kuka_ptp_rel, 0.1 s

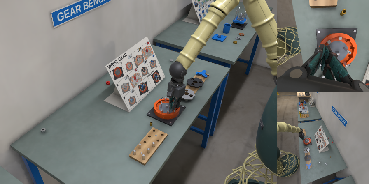R joints 147 13 25 120 -38 -40 -5, 618 -100 85, 0 0 -100, 78 -63 0, 3. Torso joints 555. Base. Camera 569 972 1019, 18 -76 -62, -98 -22 -1

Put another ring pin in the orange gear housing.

PTP_REL {A1 -0.13, A2 -0.10, A3 -0.09, A4 0.07, A5 -0.08, A6 0.27, A7 0.07}
GRIP(0.0)
